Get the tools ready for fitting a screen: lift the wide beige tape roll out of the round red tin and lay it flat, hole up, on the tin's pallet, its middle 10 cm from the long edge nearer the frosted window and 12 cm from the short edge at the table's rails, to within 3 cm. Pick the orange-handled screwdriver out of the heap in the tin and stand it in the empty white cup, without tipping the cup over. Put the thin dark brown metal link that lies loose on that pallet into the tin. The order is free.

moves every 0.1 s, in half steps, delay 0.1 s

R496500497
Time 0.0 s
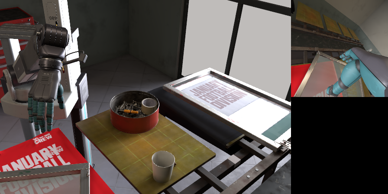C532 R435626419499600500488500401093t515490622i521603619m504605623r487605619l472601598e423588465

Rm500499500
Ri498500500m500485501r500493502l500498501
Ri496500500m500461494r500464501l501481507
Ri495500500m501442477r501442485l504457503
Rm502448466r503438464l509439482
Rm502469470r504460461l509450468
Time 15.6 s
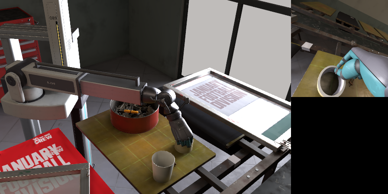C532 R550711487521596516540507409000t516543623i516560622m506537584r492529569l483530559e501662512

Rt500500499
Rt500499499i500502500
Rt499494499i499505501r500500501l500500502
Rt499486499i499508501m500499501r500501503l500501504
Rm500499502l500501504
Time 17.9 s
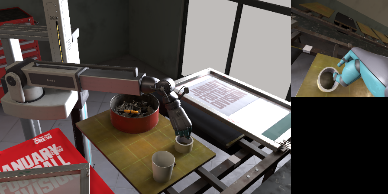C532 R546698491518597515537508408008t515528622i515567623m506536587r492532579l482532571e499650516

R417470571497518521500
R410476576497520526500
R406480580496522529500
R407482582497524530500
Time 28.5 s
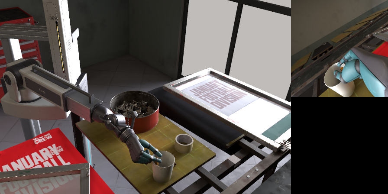C532 R516697451591541490489500401000t515536622i516567622m507532570r492529564l483531556e452678498

R497488499t500493500m500502511l500501510
R497470499i499501500m500502506l500500507
R497452499m500501504r500501503l500500506
R496446497i500498500m499501503r500501503l500500505
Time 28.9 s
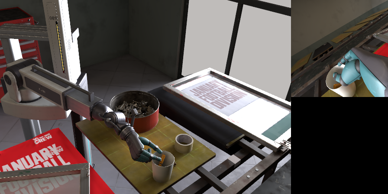C532 R516693451591541490489500401008t515529622i515569623m507534580r491530572l482531565e451675498

R498454496r500501503l501501504
Ri500498500m500501503r500501503
Rm500501503r500500502l501501502
R497500499m500501503r500500502l500501502
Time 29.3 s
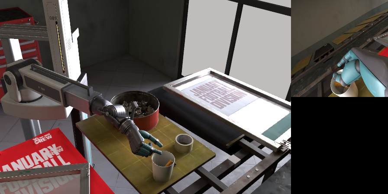C532 R516686451591541490489500401008t515528622i515567623m506535583r492532576l482531568e452668498

Rm500501503
Rt500499500i500502500m500501502
Rt499491502i499511501
Rt499478502i499524499
Rt500471501i500531496
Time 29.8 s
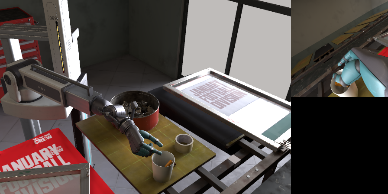C532 R516686451591541490489500401015t515524623i515573623m506536586r492531578l482532570e451668498

Rt501473499i501526495
Rt500480498
Rt500489498
hold
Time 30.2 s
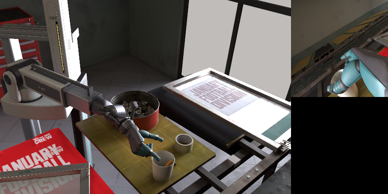C532 R516686451591541490489500401061t515493623i515603619m506536587r492531578l482532570e451668498

hold
R511502504500484513500t500503500i500497501
R524504513501468529500t500507500i500494502
R529504514498460537500t500510500i500491503
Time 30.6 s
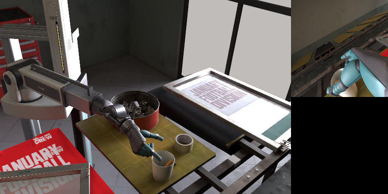C532 R518686452588547496496499400062t515492622i515602619m506536587r492531578l482532570e452667497

R528504515497456539500t500511500i500490503
R525506514495456538500t500510497i500490497
R524506513492456538500t500511490i500489491
R523508511487456538500t500510487i500489485
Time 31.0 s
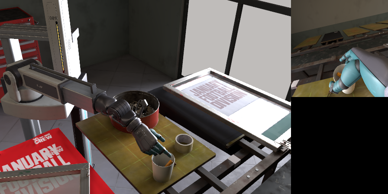C532 R523689456570569518526500403043t515505621i515589621m506536587r492531578l482532570e457659489

R523510511485456537500t501509488i501490486
R521510512481456534500t501509492i501490492
R520510513480458532500t501510495i501490497
R519512511478458531500t501510496i501491499
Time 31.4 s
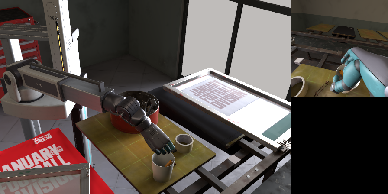C532 R527692459542587527555499416024t516517607i516576606m506536587r492531578l482532570e467653483

R519514511475458530500t501504498
R517514512471458528500t501503499
R515516513470458526500t500502500i500499500
R515516513469458522500t500502499i501497499m500500499r500500499
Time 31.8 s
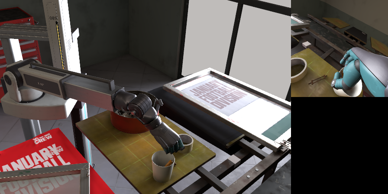C532 R531696462515597518578499437013t517524604i517569605m506536586r492531578l482532570e477650482

R513520512468458521500t500500499i500499500m500500501r499500500
R511522513466458517500t500501500
R511524513464458513500m500500501
R507524510463460512500
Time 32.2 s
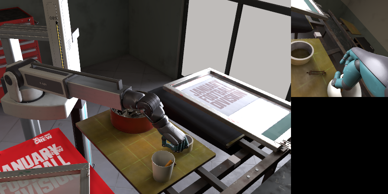C532 R533700464498600496593500464011t517526604i518568605m506536587r491532578l482532570e484651486

R505526511462460510500t500501500l501501501
R504530509462458505500r501500500
R502534508463458503500
R499538507462460501500
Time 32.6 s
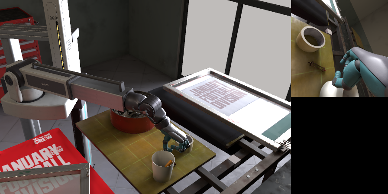C532 R535706465498595468600500494010t517527604i517568605m506536587r491532578l482532570e486657492

R498536505465464497500
R497524504479478497500
R497508499
hold
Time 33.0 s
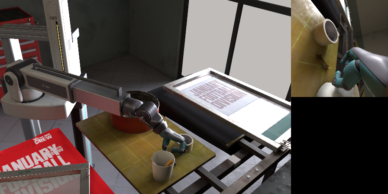C532 R535712466507586450599500515010t517527604i517568605m506536587r492532578l482532570e482666496

hold
R496520497
R496540497
R496548497
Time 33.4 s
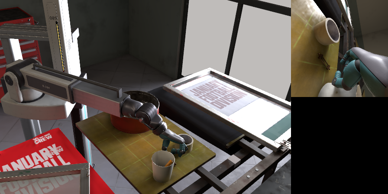C532 R535715466507587450599500514010t517527604i517568605m506536587r492532578l482532570e482668496

R497542499
R497536499
R497526499
R497514499
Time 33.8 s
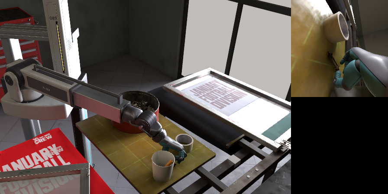C532 R535724466507587450599500514010t517527604i517568605m506536587r492532578l482532570e482676496

hold
hold
Rt500503500i500497500
Rt500505500i500495500
hold
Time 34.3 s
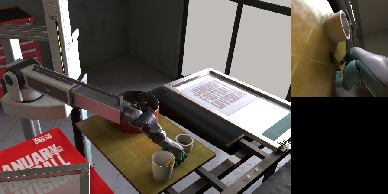C532 R535725466507587450599500514008t517528604i518568605m506536587r492532578l482532570e482677496

Ri501495500
R496502497i501495499
Rt501501500i501495499
Rt501502500i501495499
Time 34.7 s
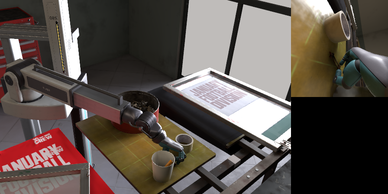C532 R535725466507587450599500514002t517532604i518563605m506536587r492532579l482532570e482677496

Rt500503500i500496499
Rt500500499i500498499m500500499
Rt500504497i501495497m500499497r500499496l501499498
Rt501507495i502492495m500498496l501499496
Rt501508496i502492496m500498496r500499496l502499496
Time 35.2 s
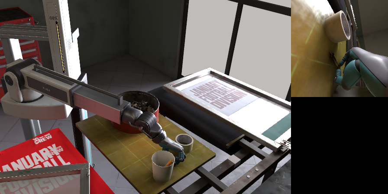C532 R535725466507587450599500514000t517533604i519561604m507536586r492532578l482532570e482677496

R497496499t501509496i502491496m500498496r500499496l502499496
R497488499m500498496r500499496l502499496
R497476499t501507497i501493497m500499496r500499496l501499496
R496464497t500504497i499497499m500499496r500499496l501499496
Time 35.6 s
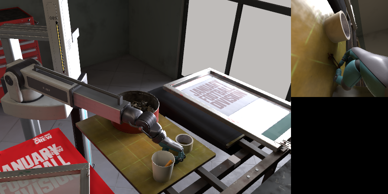C532 R535724466507587451599500514000t518534604i520559603m507533581r492530573l484531565e482677496

R498458496t500504497i499498500m500499496r500499496
R499454498m500499496r500499496l500500498
R497464499m500499496r500499496
R497480499m500500497r500499496l500501499
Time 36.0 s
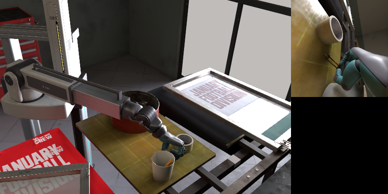C532 R535716466507587451599500514000t518535605i519559604m507532576r492529569l484530560e482670496

hold
Rm500501498r499500497l500501499
hold
R497486499500498500500
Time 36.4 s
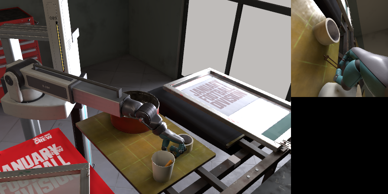C532 R535714466507587450599500514000t518535605i519560604m507532573r492528566l483531558e482668496

R497460499500494500500
R490438512500488500500m500500499r500501498
R478428533502482499500
R466432562502476499500
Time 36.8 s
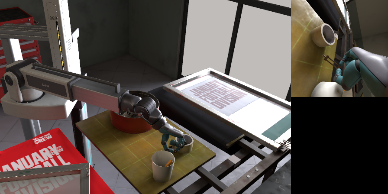C532 R534705468510586451598500520000t518535605i519560604m507533572r492529565l483531558e481662496

R453442586500470500500t501504496i501496498r500500498
R444458604500466500500t501505495i501495498m500500499l501500500
R439470611500462500500t501506495
R438482614503460501500t501507494i501494497
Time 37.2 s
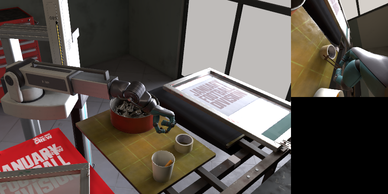C532 R525694487521586454591500541000t518535605i519559604m507533571r492529565l483531557e470652506

R439492615503458501500t500508493i501493496m500500499
R440500613501458502500t500509493i501492496
R440506613501458502500r500500498
R443512609503460501500
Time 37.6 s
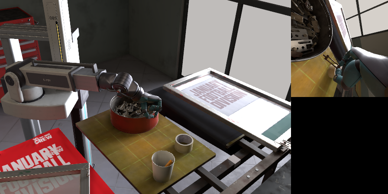C532 R513692511533586462575501566000t518535605i519560604m507533570r492529565l483531557e457650519

R445518601503464501500
R451526594503468501500
R456532582503472501500
R462538568503478501500
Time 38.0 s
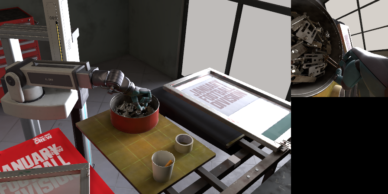C532 R503697533542586471556500583000t517535604i519560604m507533570r492529564l483531557e447654531

R470542555503482501500
R478544540501486502500
R485544523501490502500
R491540509500494500500
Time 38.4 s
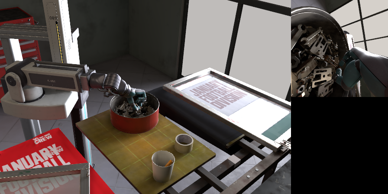C532 R498705544544587477546500589000t517535604i519560604m507533570r492529564l483531557e442661538

R496532502t501508494i501494497l501500500
R497520499t501505496i501497499
Rt501503496i500498500
Rm500500501l500500501
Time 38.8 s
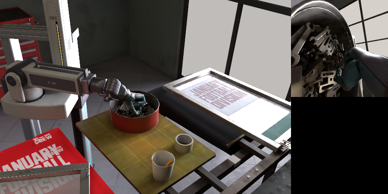C532 R497712545545587477544500590000t518535604i519560604m507533570r492529564l483531556e442666538

hold
Rr499501499
hold
Rt500502499i501498499
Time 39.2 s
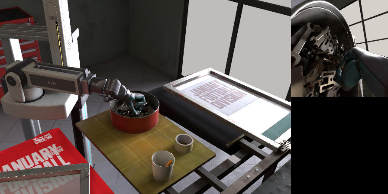C532 R497712545545587477544500590000t518535604i518561605m507533571r492529564l483531557e441667538

Rt500500501i500499500r500499500l501500500
Rt500499500i500501500l501500500
hold
Rt500499499i500502500
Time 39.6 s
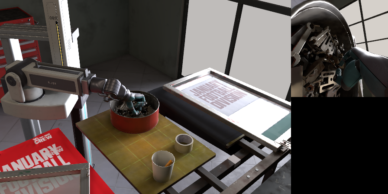C532 R497712545545587477544500590000t518535604i518561605m507533571r492528564l483531557e441667538

Rt499496500i499504500m500501503r500500503l500499504
Rt499492500i499507500m500502509r499502509l500500508
Rt499492500i499507500l500500506
Rm499502511r500501505l500502509
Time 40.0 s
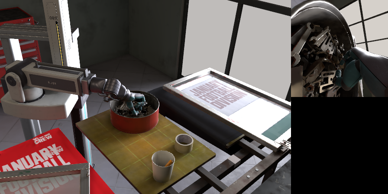C532 R497712545545587477545500590006t518529604i518567605m507534576r492529570l482530562e441667538

Rr500501503
Ri500501500m500501506r500501503
Rm500501503r500501503
R499488498m500501502r500501503l500501502
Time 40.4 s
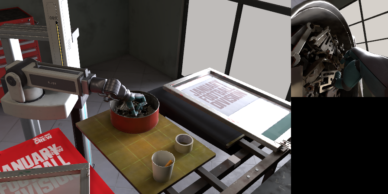C532 R497712545545587477545500590012t517526604i517570605m506535585r492531576l482531568e441667538

R497466499l500501502
R497444499l500501502
R497426499
R499420498
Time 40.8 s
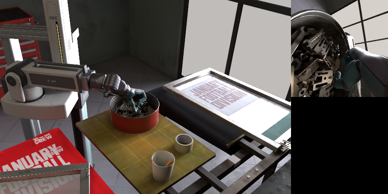C532 R497703545545587477544500590012t517526604i517570605m506536586r492532578l482532570e441662538

R498420496
R496426497
R496432497
R499444498
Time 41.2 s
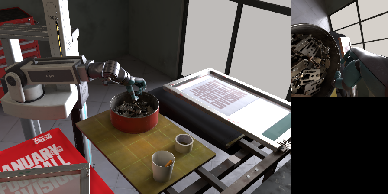C532 R497687545545587477545500589013t517526604i517570605m506536586r492532578l482533570e442649538

R499454498
R499468498
hold
hold
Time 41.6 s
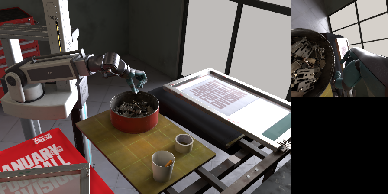C532 R497679545545587477545500589013t517526604i517570605m506536586r492532578l482533570e442641538

R496498497
R496498497
hold
hold
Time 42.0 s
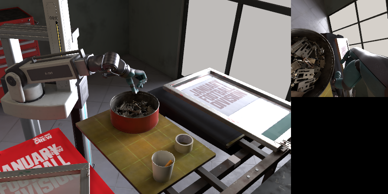C532 R497679545545587477545500589013t517526604i517570605m506536586r492532578l482533570e442640538

hold
hold
hold
hold
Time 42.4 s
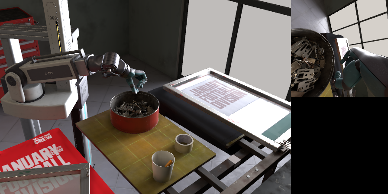C532 R497679545545587477545500589013t517526604i517570605m506536586r492532578l482533570e442640538

done
